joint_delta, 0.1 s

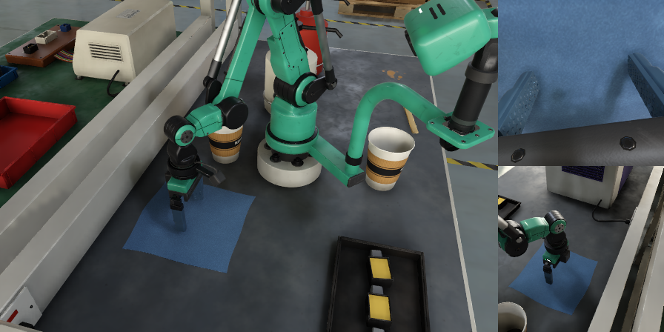R joints -9 22 154 0 90 55, 259 41 30, -1 1 -100, 72 69 0, 76. Camera 442 575 587, -39 -67 -63, -86 50 1

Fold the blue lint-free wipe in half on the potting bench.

R500549549500500500500
